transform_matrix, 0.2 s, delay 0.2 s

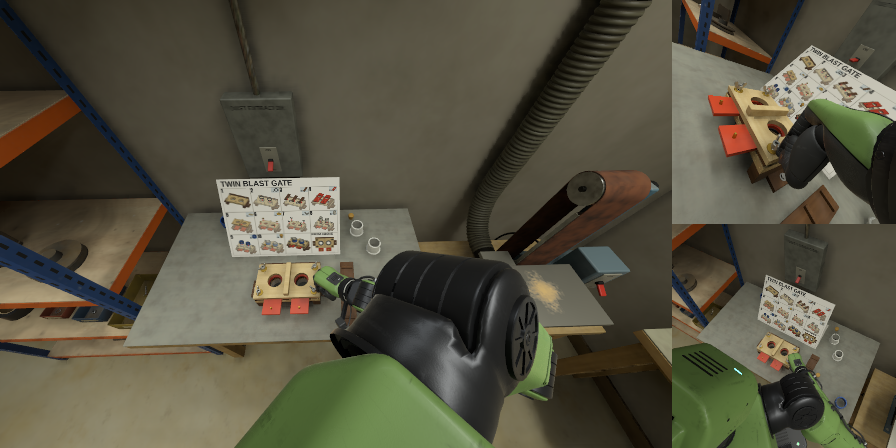R 324 -235 92, 27 8 -96, 96 -8 26, 0, tips 21 44 80, 17 48 125, 6 43 75, -10 40 66. Base. Head -49 52. Camera 100 -58 778, 41 -47 -78, -75 -66 0
matrix: 0.058 0.961 0.269 0.324 0.993 -0.082 0.079 -0.235 0.098 0.263 -0.960 0.092; gripper: 0.000; thumb: 0.021 0.044 0.080; index: 0.017 0.048 0.125; middle: 0.006 0.043 0.075; ring: -0.010 0.040 0.066
base: 0.000 0.000 0.000
head: -0.849 0.900

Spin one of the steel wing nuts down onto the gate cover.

matrix: 0.058 0.961 0.269 0.323 0.994 -0.082 0.079 -0.225 0.098 0.263 -0.960 0.092; thumb: 0.022 0.045 0.081; index: 0.017 0.047 0.124
